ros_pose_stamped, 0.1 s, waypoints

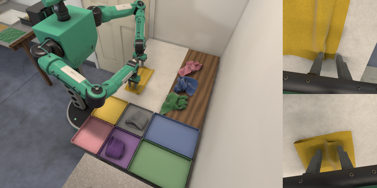R 480 40 32, -4 0 -100, -100 0 4, 38. L 430 280 31, 2 -1 -100, -100 0 -2, 31. Base. Camera 894 -695 1013, -26 56 -79, 91 42 0
right_pose: {position: {x: 0.4796, y: 0.0399, z: 0.0320}, orientation: {x: 0.708, y: -0.706, z: -0.014, w: 0.011}}
right_gripper: {position: 0.0379}
left_pose: {position: {x: 0.4303, y: 0.2800, z: 0.0307}, orientation: {x: -0.707, y: 0.707, z: -0.011, w: 0.007}}
left_gripper: {position: 0.0313}
base: {forward: 0.0000, left: 0.0000, turn_left: 0.000}

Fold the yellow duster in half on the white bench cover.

right_pose: {position: {x: 0.4799, y: 0.0404, z: 0.0229}, orientation: {x: 0.708, y: -0.706, z: -0.010, w: 0.008}}
left_pose: {position: {x: 0.4206, y: 0.2816, z: 0.0244}, orientation: {x: -0.707, y: 0.707, z: -0.013, w: 0.013}}
base: {forward: 0.0000, left: -0.0007, turn_left: 0.000}
